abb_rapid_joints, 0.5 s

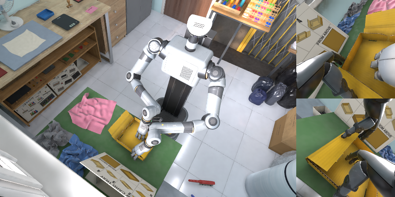R joints 30 22 -53 103 19 -90 59, 497 -8 35, -26 -3 -96, 96 6 -26, 96, tips 17 -12 122, 29 106 123, 6 104 126, -18 107 121. L joints 55 35 -63 84 52 -61 28, 633 46 62, -15 11 -98, -84 52 18, 96, tips 16 12 121, 29 -106 123, 6 -107 124, -18 -107 121. Torso joints 658. Base. Camera 960 192 1274, -49 -23 -84, -53 84 8
T_ROB_R: MoveAbsJ [29.6,22.4,-53.2,103.5,18.7,-89.7,58.8], vmax, fine, tool0;
T_ROB_R: g_MoveTo 96.0;
T_ROB_R: Set_thumb [16.7,-12.5,122.0];
T_ROB_R: Set_index [29.1,106.2,123.0];
T_ROB_R: Set_middle [5.6,104.1,125.6];
T_ROB_R: Set_ring [-18.0,106.6,121.0];
T_ROB_L: MoveAbsJ [54.7,34.8,-63.4,84.0,52.2,-61.1,27.7], vmax, fine, tool0;
T_ROB_L: g_MoveTo 96.0;
T_ROB_L: Set_thumb [16.3,12.2,121.5];
T_ROB_L: Set_index [29.1,-106.2,123.0];
T_ROB_L: Set_middle [5.6,-107.1,124.4];
T_ROB_L: Set_ring [-18.0,-106.8,120.9];
Set_torso [657.8];
Set_base [0.0,0.0,0.0];

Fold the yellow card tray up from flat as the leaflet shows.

T_ROB_R: MoveAbsJ [30.2,21.6,-52.8,100.1,21.8,-89.2,57.4], vmax, fine, tool0;
T_ROB_R: Set_thumb [18.3,-5.2,124.3];
T_ROB_R: Set_index [29.1,106.8,122.9];
T_ROB_R: Set_middle [5.6,121.9,121.4];
T_ROB_R: Set_ring [-18.3,106.8,121.0];
T_ROB_L: MoveAbsJ [54.6,34.1,-63.5,82.9,51.8,-60.2,28.2], vmax, fine, tool0;
T_ROB_L: Set_thumb [25.0,8.3,122.0];
T_ROB_L: Set_index [29.2,-106.2,123.0];
T_ROB_L: Set_middle [5.6,-107.2,124.4];
T_ROB_L: Set_ring [-18.2,-106.9,120.9];
Set_torso [656.5];
Set_base [0.1,0.0,0.0];
